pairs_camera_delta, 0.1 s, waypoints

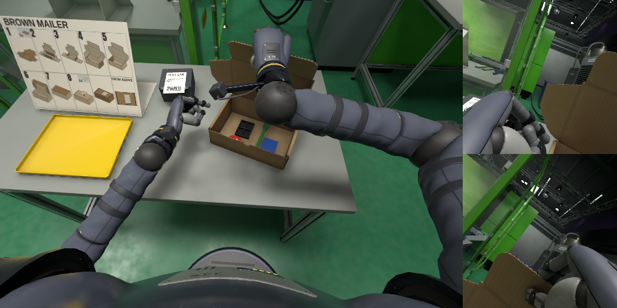R 66 -246 504, 2 -31 95, 2 -95 -31, 0, tips 22 42 123, 22 55 125, 6 49 123, -10 43 56, -22 42 51. L -74 -141 608, 79 -25 56, 37 92 -10, 0, tips 21 -44 81, 18 -47 124, 6 -44 74, -10 -40 66, -22 -39 60. Camera 1388, 0 -53 -85

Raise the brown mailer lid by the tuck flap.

R: position x=+2 y=+10 z=+11 rotation rx=+6.5 ry=+0.3 rz=+0.4 thumb thumb_x=-5 thumb_y=+28 thumb_z=-14 index index_x=-2 index_y=-16 index_z=-7 middle middle_x=-2 middle_y=-17 middle_z=-11 ring ring_x=+0 ring_y=+0 ring_z=+0 little little_x=+0 little_y=+0 little_z=+0 | L: position x=+1 y=-1 z=+2 rotation rx=+0.0 ry=-0.1 rz=-0.1 thumb thumb_x=+0 thumb_y=+0 thumb_z=+0 index index_x=+0 index_y=+1 index_z=+0 middle middle_x=+0 middle_y=+0 middle_z=+0 ring ring_x=+0 ring_y=+1 ring_z=+1 little little_x=+0 little_y=+0 little_z=+0
